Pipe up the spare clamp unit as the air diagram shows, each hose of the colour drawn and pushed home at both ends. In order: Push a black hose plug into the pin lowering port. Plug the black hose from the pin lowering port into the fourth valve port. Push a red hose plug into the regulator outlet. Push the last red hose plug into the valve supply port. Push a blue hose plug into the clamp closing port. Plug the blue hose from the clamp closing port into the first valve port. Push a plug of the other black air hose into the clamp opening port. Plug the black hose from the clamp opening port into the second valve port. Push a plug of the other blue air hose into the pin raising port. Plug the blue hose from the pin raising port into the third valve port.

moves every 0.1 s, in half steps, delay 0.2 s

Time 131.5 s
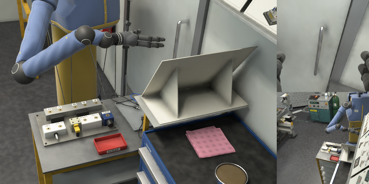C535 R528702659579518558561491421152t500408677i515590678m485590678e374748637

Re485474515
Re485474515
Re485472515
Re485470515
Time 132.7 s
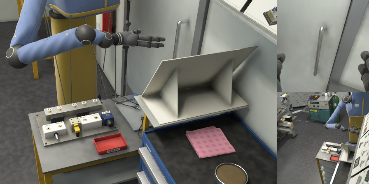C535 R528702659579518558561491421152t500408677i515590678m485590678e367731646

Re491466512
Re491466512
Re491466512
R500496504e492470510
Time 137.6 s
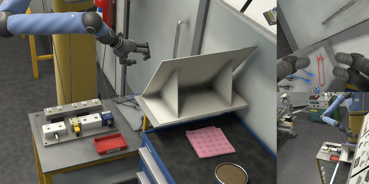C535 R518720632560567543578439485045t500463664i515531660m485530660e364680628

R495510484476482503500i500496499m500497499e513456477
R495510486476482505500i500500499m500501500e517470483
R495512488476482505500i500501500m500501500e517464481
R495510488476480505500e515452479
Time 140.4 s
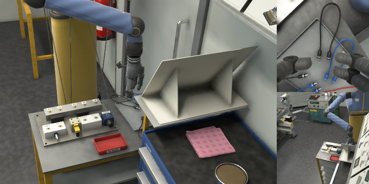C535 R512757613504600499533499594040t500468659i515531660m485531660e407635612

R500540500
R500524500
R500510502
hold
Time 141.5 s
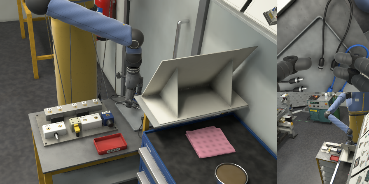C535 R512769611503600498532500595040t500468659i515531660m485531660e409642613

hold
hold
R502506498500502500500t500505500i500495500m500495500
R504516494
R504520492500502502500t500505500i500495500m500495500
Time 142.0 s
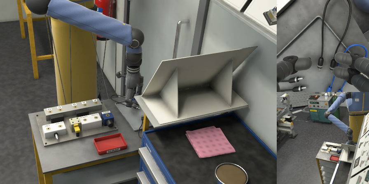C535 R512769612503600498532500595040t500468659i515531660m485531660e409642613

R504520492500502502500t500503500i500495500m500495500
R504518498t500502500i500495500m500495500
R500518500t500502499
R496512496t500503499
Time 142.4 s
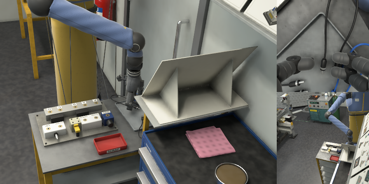C535 R513773609503600499533500594029t500473659i515525660m485525660e411645614

R493506488t500502498i500498499m500498499
R491506484t500505498i500495498m500496499
R493508484t500508496i500492497m500493498e500500500
R496508490t500507498i500494498m500495499
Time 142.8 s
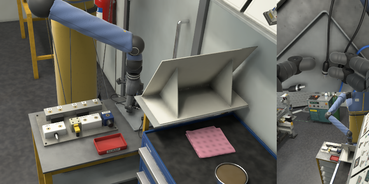C535 R512776608503600499533500594022t500476658i515522660m485521659e411646614

R498508496t500501503i500499502m500499503
R498510500t500500504i500498503m500499503
Rt500501503i500498502m500499503
Rt500504500i500496500m500498502
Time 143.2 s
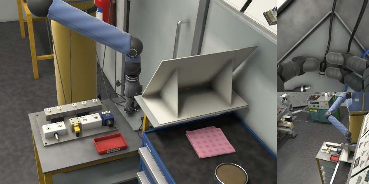C535 R511776605504600500533499594010t500483656i515515658m485515657e410646614

Rt500505500i500495500m500498502
Rt500505500i500495500m500498502
Rt500499500i500495500m500503502
Ri500495500
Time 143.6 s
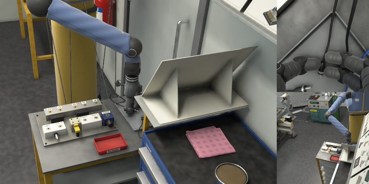C535 R511776605504600500533498594005t500485659i515512660m485513658e410646614

Ri500495500
Ri500495500
Rt500503499i500499499m500501501
Rt500508496i500496496m500497499
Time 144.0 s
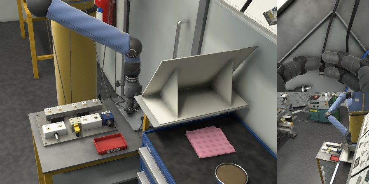C535 R511776605504600500533498594004t500484659i515507660m485513658e410646614

Rt500512494i500493495m500494498
Rt500513493i500491495m500493498
hold
Rm500492497
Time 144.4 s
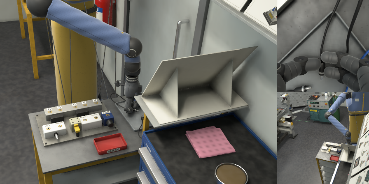C535 R511776605504600500533498594001t500485659i515505659m485513658e410646614

Rt500513492i500493496m500491497
hold
hold
hold
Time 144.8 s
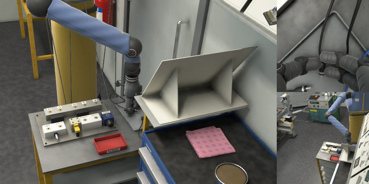C535 R511776605504600500533498594000t500486659i515504659m485513658e410646614

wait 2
R500508506
R500494506
R498480506
R498466504
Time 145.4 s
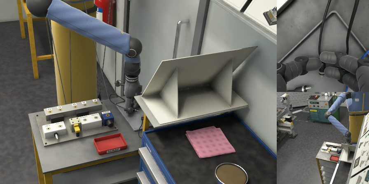C535 R511776605504600500533498594000t500486659i515504659m485514658e410646614

R498458502i500492495m500489495
R500468502
hold
hold
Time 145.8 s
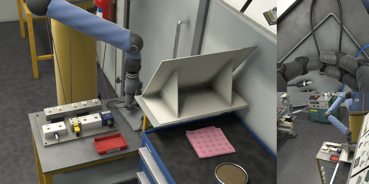C535 R511771605503600499533500594000t500487659i515504659m485514660e409643613

hold
hold
R502486502t500515490i500490494m500487494
R502472502t500517489i500488493m500485493
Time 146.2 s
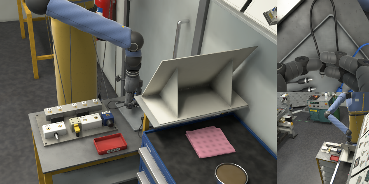C535 R511770605503600499533500594000t500487659i515504659m485514660e409642613

R504454502498500498500t500517488i500488492
R506444502498500496500t500518488i500488492m500484492
R508428500496502494500e480462493
R508414500494504490500i500487492
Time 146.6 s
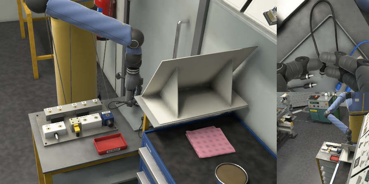C535 R511765605503600498533501594000t500487659i515503660m485514660e408640612

R508400500491510486500
R510390500491516482500
R512378499493522478500e442458495
R512372499493526474500e436460497
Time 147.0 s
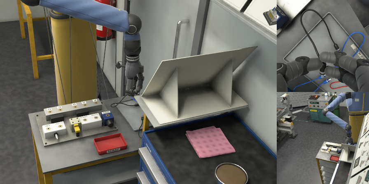C535 R513750604509599494536502593000t500488660i515503660m485514660e401631611

R510372500493534470500e428466499
R508376498495540466500e422472501
R504384494498546460500
R494398490502550458500
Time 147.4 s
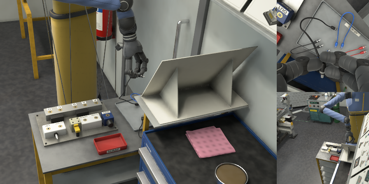C535 R515722604526595484555499584000t500488660i515503661m485514660e387622610

R483416485506554456500
R477426479510556452500
R469440473516556449500e391522527
R461450468520554449500e385526531
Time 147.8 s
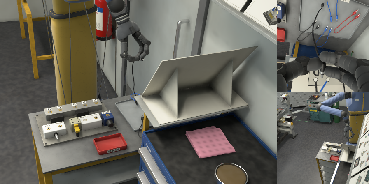C535 R515700601545584471578479559000t500488660i515503661m485514660e370620612

R452464460522550447500e380532541
R444474454524548445500e372536550
R436482449528546445500e370534556
R429490441532546445500e378528559
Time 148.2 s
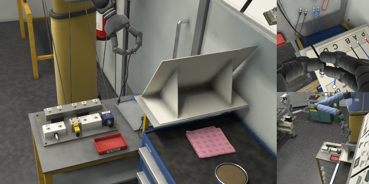C535 R507689593559570460580444521000t500488660i515503661m485514660e347624618

R427498435534544446500e392524559
R429500433536540448500e406514554
R431502431540538448500
R431502427542538450500
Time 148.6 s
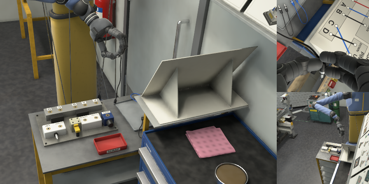C535 R495686582568556452557419486000t500488660i515503661m485514660e324630628

R433502425546538452500
R435502423548536454500
R436502419550534454500
R436498417550534456500e479492517
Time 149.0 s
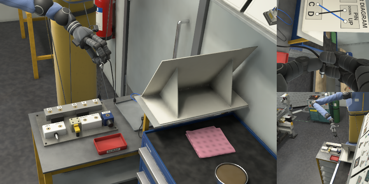C535 R479686565572545447512417445000t500488660i515503661m485514660e311631637

R436500413552532460500
R436502411550530462500
R432510407545528466500
R434516409539524470500
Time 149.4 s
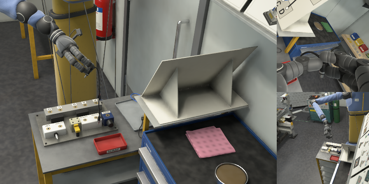C535 R465686546573542446472446421000t500488660i515503661m485514660e306629641

R438520415535522474500
R445522422529518479500
R451520432521514483500
R455518440517512487500e516510489
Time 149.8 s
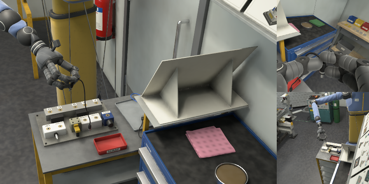C535 R451690526573542446449481416000t500488660i515503661m485514660e305631641

R462520452512508491500e516508489
R470518461506506494500e516510489
R479518473
R487512483500502500500
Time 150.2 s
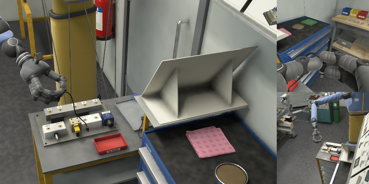C535 R441695513573542446441499419000t500488660i515503661m485514660e307632640

R494508494
hold
hold
hold
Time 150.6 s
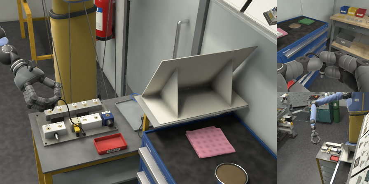C535 R438699508573542446440500420000t500488660i515503661m485514660e309634639

hold
hold
hold
hold
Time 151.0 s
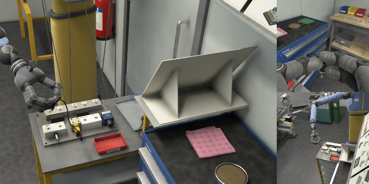C535 R438699508572542445440500420000t500488660i515503661m485514660e309634639

hold
R500494504
hold
hold
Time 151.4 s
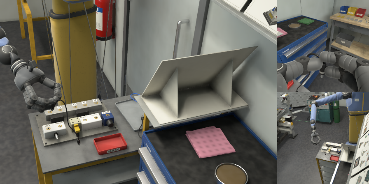C535 R438699508572542445440500420000t500488660i515503661m485514660e309634639

hold
hold
hold
hold
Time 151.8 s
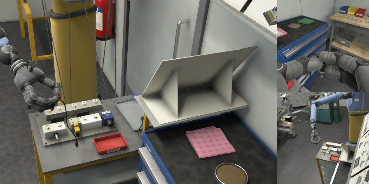C535 R438699508572542445440500420000t500488660i515503661m485514660e308634639

R500496504
hold
hold
hold
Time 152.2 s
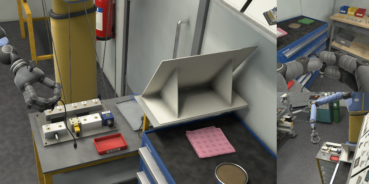C535 R438699508572542445440500420000t500488659i515503661m485514660e308634639

hold
hold
hold
hold
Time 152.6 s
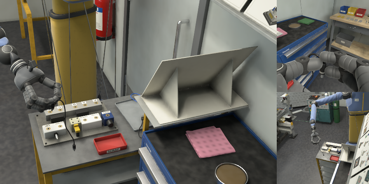C535 R438699508572542445440500420000t500488659i515503661m485514660e308634639

hold
hold
hold
hold
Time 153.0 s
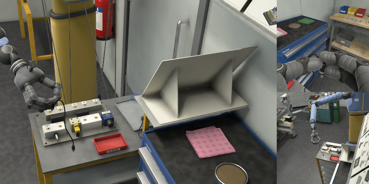C535 R438699508572542445440500420000t500488659i515503661m485514660e308634639

hold
hold
hold
hold
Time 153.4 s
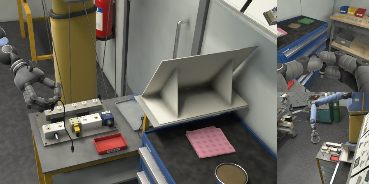C535 R438699508572542445440500420000t500488659i515503661m485514660e308634639

hold
hold
hold
hold
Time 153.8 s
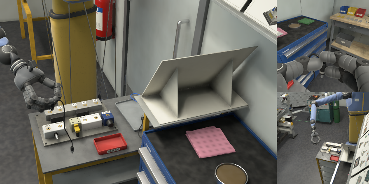C535 R438699508572542445440500420000t500488659i515503661m485514660e308634639

hold
hold
hold
hold
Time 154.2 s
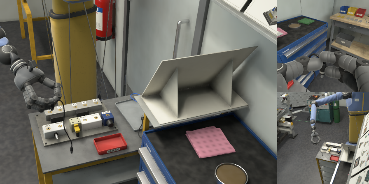C535 R438699508572542445440500420000t500488659i515503661m485514660e308634639

hold
hold
hold
hold
hold
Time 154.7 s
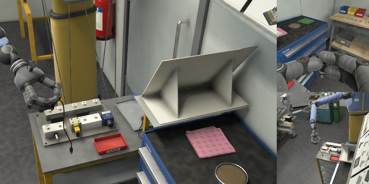C535 R438699508572542445440500420000t500488659i515502661m485515660e308634639

R482516503
R464538504
R463556520
R476564541
R491566558498500498500
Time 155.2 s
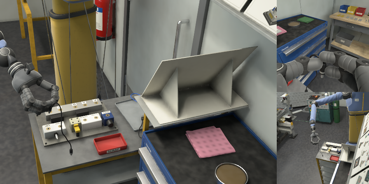C535 R435702508572542445440500420000t500488659i515502661m485515660e307634640

R499560570496500494500
R503548580494500490500
R502540584489500486500
R500536588487500485500e487514515
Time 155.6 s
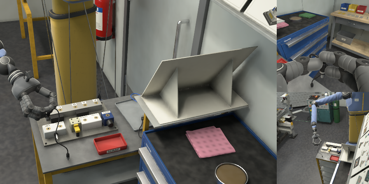C535 R431718518573540445440500420000t500488659i515502661m485515660e303637644

R500538588487500485500e492518510
R502540586485500483500
R502546582485498483500
R501558572487498485500
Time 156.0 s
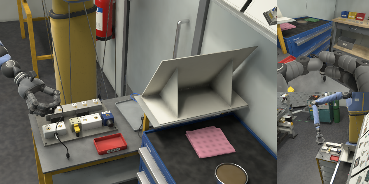C535 R431726536576529442439499420000t500488659i515502661m485515660e299638648

R501570560489500488500
R504576548494500492500
R504572536
R501558526e526544493
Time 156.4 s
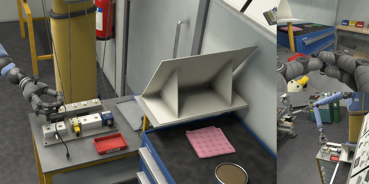C535 R431738550579517441440498420000t500488659i515502661m485515660e300647649

R501542518
R500520510
hold
hold
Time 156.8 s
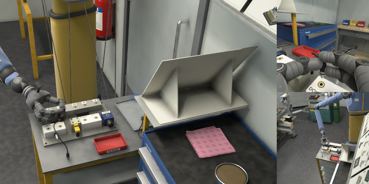C535 R432751556579515441440499420000t500488660i515501660m485515660e304655648

hold
hold
R500506502498500498500
R498514502496500494500
R500518502
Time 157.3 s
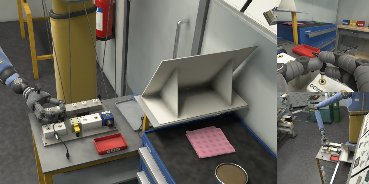C535 R432753556579515441440499420000t500488660i515501660m485515660e305656648

R502512498
R506510500
R504506500
R502504502
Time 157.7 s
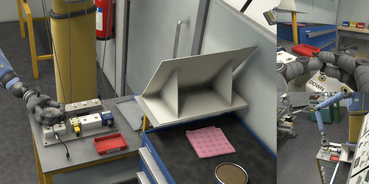C535 R432756556580512441440499420000t500488660i515501660m485514660e307661648

R498502504
R498502504
hold
hold
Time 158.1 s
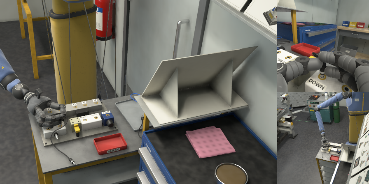C535 R432758555579511440440499420000t500488660i515501660m485514660e308662648

hold
R500510504
R500518504
R498520504
